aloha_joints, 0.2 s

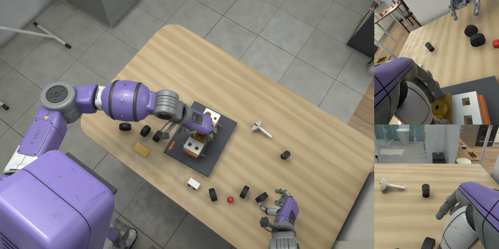R joints 89 83 -84 111 54 -28 77, 509 -320 86, 17 48 -86, 94 -34 0, 38, tips 15 11 125, 15 83 126, 6 43 74, -10 40 66. L joints 104 30 -84 92 79 -54 0, 546 -10 116, 0 1 -100, -49 87 1, 35, tips 15 -22 124, 24 -72 126, 6 -71 125, -10 -40 64. Torso joints 430. Base. Camera 271 -150 1058, 28 19 -94, 58 -82 0
[1.818, 0.525, -1.468, 1.599, 1.383, -0.941, 0.004, 0.37, 0.015, -0.022, 0.124, 0.024, -0.072, 0.126, 0.006, -0.071, 0.125, -0.010, -0.040, 0.064, 1.546, 1.453, -1.474, 1.941, 0.947, -0.483, 1.352, 0.39, 0.015, 0.011, 0.125, 0.015, 0.083, 0.126, 0.006, 0.043, 0.074, -0.010, 0.040, 0.066, 0.430, 0.000, 0.000, 0.000]

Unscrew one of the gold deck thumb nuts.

[1.788, 0.456, -1.391, 1.391, 1.707, -1.065, -0.628, 0.37, 0.015, -0.021, 0.124, 0.024, -0.072, 0.126, 0.006, -0.071, 0.125, -0.010, -0.040, 0.065, 1.546, 1.453, -1.474, 1.940, 0.949, -0.483, 1.350, 0.40, 0.015, 0.011, 0.125, 0.015, 0.083, 0.126, 0.006, 0.043, 0.074, -0.010, 0.041, 0.066, 0.430, 0.000, 0.000, 0.000]
